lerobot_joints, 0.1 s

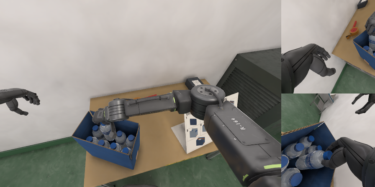R joints 76 4 -99 100 47 -49 23, 399 189 291, 23 3 -97, 13 99 6, 23, tips 13 21 104, 17 56 105, 4 56 105, -10 49 103, -23 52 92. L joints 62 112 -64 124 95 -48 4, 382 436 433, 0 0 -100, -98 19 0, 36, tips 13 -15 104, 17 -64 105, 3 -64 106, -11 -64 102, -23 -66 92. Torso joints 862. Base. Head 1 47. Camera 133 5 792, 68 1 -73, 2 -100 0
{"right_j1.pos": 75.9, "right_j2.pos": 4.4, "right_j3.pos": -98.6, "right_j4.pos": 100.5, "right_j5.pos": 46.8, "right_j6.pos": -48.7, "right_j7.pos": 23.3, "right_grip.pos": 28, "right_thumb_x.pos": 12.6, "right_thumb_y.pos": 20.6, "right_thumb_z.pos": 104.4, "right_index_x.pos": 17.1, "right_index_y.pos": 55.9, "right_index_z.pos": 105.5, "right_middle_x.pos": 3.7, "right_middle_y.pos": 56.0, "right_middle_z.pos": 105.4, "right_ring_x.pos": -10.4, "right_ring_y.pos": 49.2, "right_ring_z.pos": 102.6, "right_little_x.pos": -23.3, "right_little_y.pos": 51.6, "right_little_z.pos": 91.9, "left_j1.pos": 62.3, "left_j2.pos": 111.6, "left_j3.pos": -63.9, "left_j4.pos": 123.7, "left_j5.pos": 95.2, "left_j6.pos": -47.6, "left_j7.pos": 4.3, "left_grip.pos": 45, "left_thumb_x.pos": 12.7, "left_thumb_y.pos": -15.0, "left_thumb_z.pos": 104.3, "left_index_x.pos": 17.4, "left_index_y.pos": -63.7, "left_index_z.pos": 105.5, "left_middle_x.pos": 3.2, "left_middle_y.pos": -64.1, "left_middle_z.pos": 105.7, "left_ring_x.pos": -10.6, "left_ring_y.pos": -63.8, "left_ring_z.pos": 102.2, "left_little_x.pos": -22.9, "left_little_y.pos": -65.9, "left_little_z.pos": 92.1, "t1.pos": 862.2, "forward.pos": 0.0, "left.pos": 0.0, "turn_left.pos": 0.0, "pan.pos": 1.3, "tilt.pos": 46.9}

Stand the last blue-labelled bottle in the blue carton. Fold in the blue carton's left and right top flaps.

{"right_j1.pos": 69.3, "right_j2.pos": 3.7, "right_j3.pos": -102.4, "right_j4.pos": 94.9, "right_j5.pos": 39.9, "right_j6.pos": -43.6, "right_j7.pos": 23.3, "right_grip.pos": 10, "right_thumb_x.pos": 13.4, "right_thumb_y.pos": 37.7, "right_thumb_z.pos": 99.4, "right_index_x.pos": 16.5, "right_index_y.pos": 45.9, "right_index_z.pos": 102.5, "right_middle_x.pos": 3.9, "right_middle_y.pos": 47.9, "right_middle_z.pos": 101.7, "right_ring_x.pos": -10.4, "right_ring_y.pos": 49.2, "right_ring_z.pos": 102.6, "right_little_x.pos": -23.2, "right_little_y.pos": 51.5, "right_little_z.pos": 91.9, "left_j1.pos": 62.3, "left_j2.pos": 111.6, "left_j3.pos": -64.2, "left_j4.pos": 123.7, "left_j5.pos": 95.0, "left_j6.pos": -47.3, "left_j7.pos": 4.4, "left_grip.pos": 45, "left_thumb_x.pos": 12.5, "left_thumb_y.pos": -14.5, "left_thumb_z.pos": 104.3, "left_index_x.pos": 17.4, "left_index_y.pos": -63.6, "left_index_z.pos": 105.5, "left_middle_x.pos": 3.2, "left_middle_y.pos": -64.7, "left_middle_z.pos": 105.7, "left_ring_x.pos": -10.6, "left_ring_y.pos": -63.9, "left_ring_z.pos": 102.1, "left_little_x.pos": -22.9, "left_little_y.pos": -65.6, "left_little_z.pos": 92.1, "t1.pos": 863.7, "forward.pos": 0.0, "left.pos": 0.0, "turn_left.pos": 0.0, "pan.pos": 1.1, "tilt.pos": 46.9}
